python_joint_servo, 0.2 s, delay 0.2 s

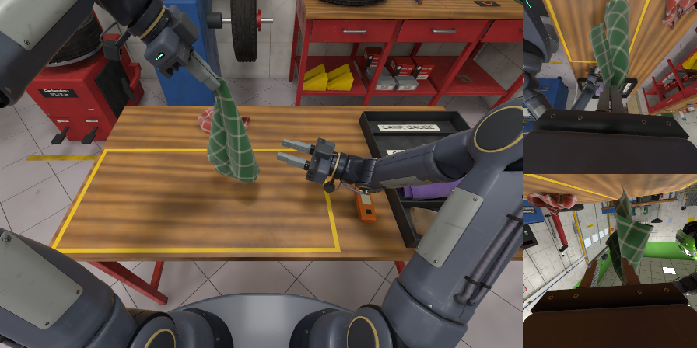R joints 10 36 -2 113 90 73 25, 488 -60 152, 34 94 5, -94 34 0, 40. L joints -7 17 12 67 8 86 108, 476 94 356, 10 -56 -82, 99 4 10, 2. Torso joints 430. Base. Head 0 52. Camera 48 0 617, 61 0 -79, 0 -100 0
right.servo_j([0.167, 0.631, -0.040, 1.977, 1.576, 1.273, 0.438])
right.gripper.move(0.040)
left.servo_j([-0.130, 0.294, 0.213, 1.161, 0.143, 1.510, 1.887])
left.gripper.move(0.002)
torso.move(0.430)
base.move(0.000, 0.000, 0.000)
head.move(0.001, 0.909)

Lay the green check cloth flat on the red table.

right.servo_j([0.132, 0.790, -0.016, 1.686, 1.427, 1.358, 0.631])
left.servo_j([-0.130, 0.293, 0.213, 1.162, 0.143, 1.510, 1.886])
left.gripper.move(0.000)
